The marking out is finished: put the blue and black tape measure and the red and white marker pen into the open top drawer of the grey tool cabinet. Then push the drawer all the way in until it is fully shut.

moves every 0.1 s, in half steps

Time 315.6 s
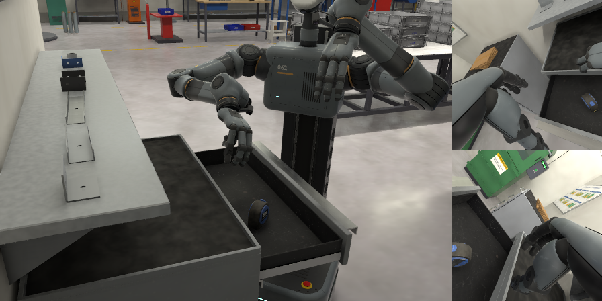C524 R507612493482590460540469414046t517514624i526576625m506576625r487540567e463592611 L565565495500600500543500590096t517513622i529394623m506393625r482393621e644576531

R456462510504532485500t501512499i499492499m500492498r500500498
R456468510503532486500t500502500i500499500m500499500r500500499
R458470509502532484500t500506500i500498500m500498500
R458476509502534484500t499499500i500503500m500504501r500500501e494490506
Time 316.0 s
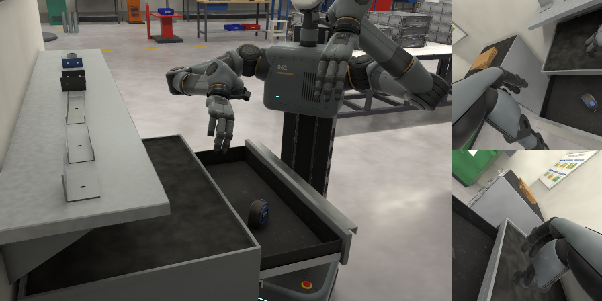C524 R498605496485593466513468406035t517520624i526572624m506572624r487540566e462591613 L565565495500600500543500590096t517513622i529394623m506393625r482393621e644576531

R456480510501536487500i500502500
R456486510498534489500t500499500
R458490509496534491500
R458496509496536491500
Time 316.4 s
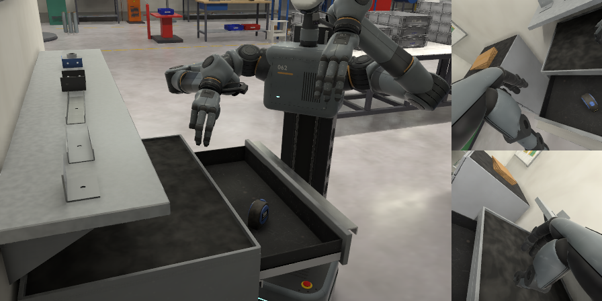C524 R490601498485594469488467406038t517520623i526573624m506574625r487540567e461591614 L565565495500600500543500590096t517513622i529394623m506393625r482393621e644576531

R460502508494536492500
R460508508493534493500
R460512508493534493500
R461514509491534494500
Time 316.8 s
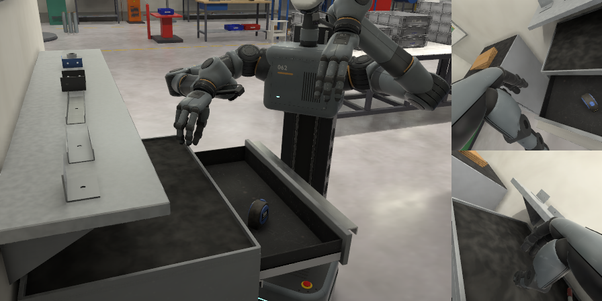C524 R480602499483593469462464415038t517520623i526574624m506574625r487540567e461594615 L565565495500600500543500590096t517513622i529394623m506393625r482393621e644576531

R462518511489536495500
R462522511491536497500e502514503
R461524509491534497500
R461526509489534498500
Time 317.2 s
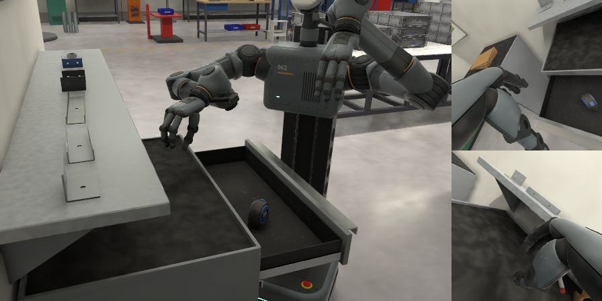C524 R471606502478592467439460431038t517520623i526574624m506574625r487540567e462597616 L565565495500600500543500590096t517513622i529394623m506393625r482393621e644576531

R462530511489534498500
R459532511488534496500
R458532509486534497500
R455530508486534500500
